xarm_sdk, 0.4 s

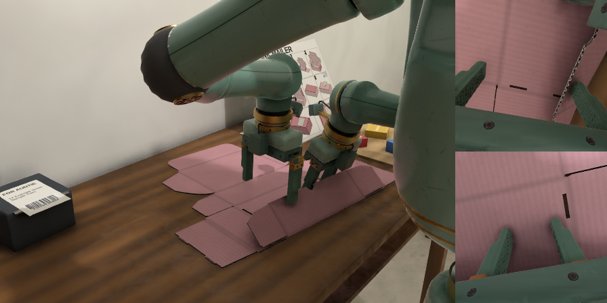R 378 -65 17, 35 0 -94, -2 -100 0, 50. L 394 63 52, 2 0 -100, -100 3 -2, 110. Base. Camera -165 675 463, 69 -62 -38, -67 -74 0
right.set_servo_cartesian([377.8, -65.0, 17.3, -180.0, -20.4, -0.9])
right.set_gripper_position(385)
left.set_servo_cartesian([394.3, 63.1, 52.3, -178.6, 0.2, -91.7])
left.set_gripper_position(850)
base.move(0.0, 0.0, 0.0)

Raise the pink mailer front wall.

right.set_servo_cartesian([378.6, -65.6, 8.1, -180.0, -20.0, -0.6])
right.set_gripper_position(386)
left.set_servo_cartesian([403.5, 62.6, 40.0, -177.7, 0.2, -91.5])
